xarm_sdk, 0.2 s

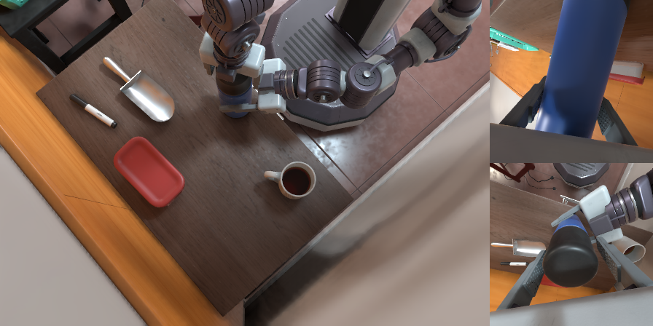R 504 45 224, 2 1 -100, -52 86 0, 87. L 522 27 113, 70 -63 -35, 67 74 0, 72. Camera 696 305 1178, -9 -11 -99, -75 66 0
right.set_servo_cartesian([504.5, 45.3, 224.0, 179.9, 1.1, -148.9])
right.set_gripper_position(712)
left.set_servo_cartesian([522.1, 27.5, 112.9, -179.4, 69.8, 138.5])
left.set_gripper_position(590)

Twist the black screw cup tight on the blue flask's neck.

right.set_servo_cartesian([503.0, 44.8, 224.5, 179.9, -0.2, -137.2])
left.set_servo_cartesian([521.6, 27.8, 114.1, -179.6, 69.8, 138.3])
left.set_gripper_position(512)
